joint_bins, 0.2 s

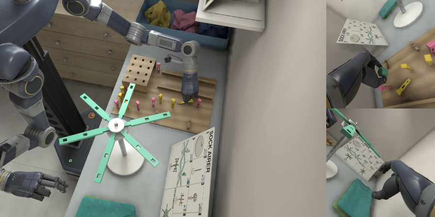R joints 105 18 -10 109 85 -108 -65, 256 -476 1048, 59 -2 -81, 80 21 57, 70, tips 15 4 125, 24 89 126, 6 89 125, -10 40 66, -21 39 60. L joints 17 51 -39 58 62 -78 -72, 601 88 912, 16 1 -99, -11 99 -1, 16, tips 15 -25 124, 15 -67 125, 6 -45 64, -10 -41 57, -22 -42 51. Torso joints 627. Base. Camera 623 -575 1893, -10 50 -86, 97 25 3

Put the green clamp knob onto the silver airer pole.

128 128 128 128 128 128 128 188 128 128 128 128 128 128 128 128 128 128 128 128 128 128 128 135 125 124 151 127 119 142 1 128 128 128 128 128 128 128 128 128 128 128 128 128 128 128 128 128 128 128
